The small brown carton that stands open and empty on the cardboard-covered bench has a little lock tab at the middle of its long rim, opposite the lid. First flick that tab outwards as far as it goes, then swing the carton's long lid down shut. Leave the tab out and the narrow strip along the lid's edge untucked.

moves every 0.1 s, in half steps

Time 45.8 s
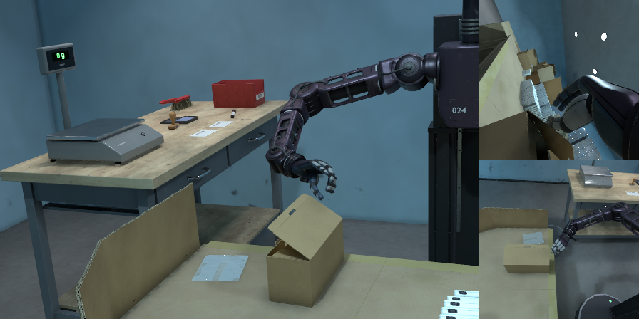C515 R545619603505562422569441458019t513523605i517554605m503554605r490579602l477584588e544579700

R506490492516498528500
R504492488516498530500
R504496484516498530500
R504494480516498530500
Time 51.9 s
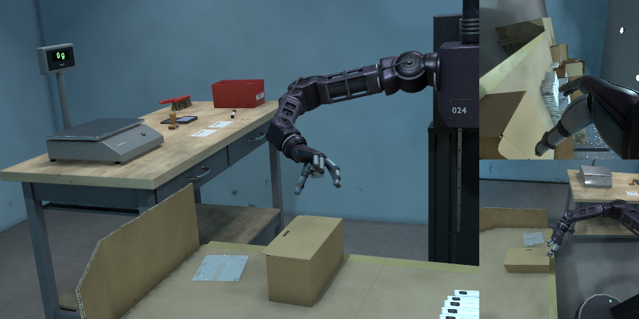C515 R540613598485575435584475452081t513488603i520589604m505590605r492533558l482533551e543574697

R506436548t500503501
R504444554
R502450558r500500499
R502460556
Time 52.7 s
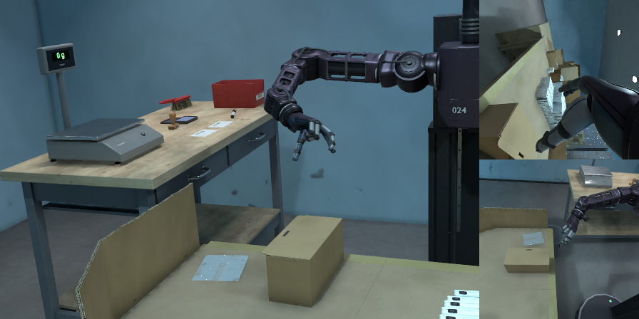C515 R541598617486574435584475453081t513490603i520589604m505590605r492533556l482533550e547554713

R502496508
hold
hold
hold
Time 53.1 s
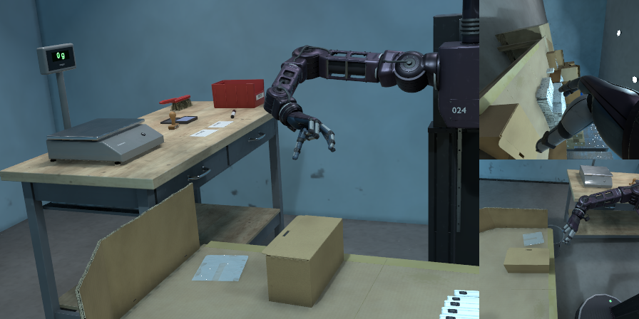C515 R541598617486574435584475453081t513490603i520589604m505590605r492533556l482533550e548553714

hold
hold
hold
hold
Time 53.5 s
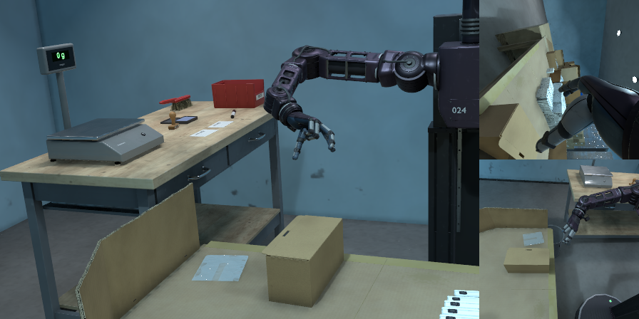C515 R541598617486574435584475453081t513490603i520589604m505590605r492533556l482533550e548553714

hold
hold
hold
hold
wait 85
done
